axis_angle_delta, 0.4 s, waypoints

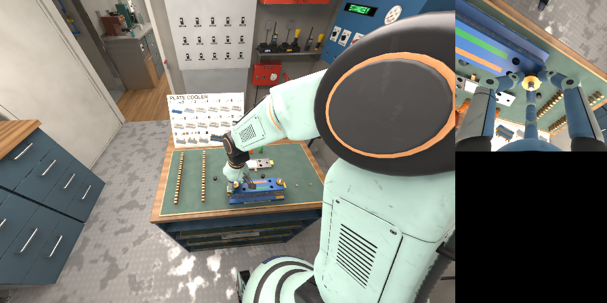R 360 148 112, -1 0 -100, -1 100 0, 26, tips 0 -21 146, 18 10 146, -18 10 146. Base. Head -5 49. Camera 46 204 680, 66 -5 -75, -8 -100 0

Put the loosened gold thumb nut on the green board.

position: -0.1 0.0 0.2; rotation: 0.01 -0.01 1.00 52.9; gripper: 1.1; thumb: 0.0 1.5 -0.7; index: -2.0 -1.1 -1.2; middle: 2.0 -1.1 -1.2
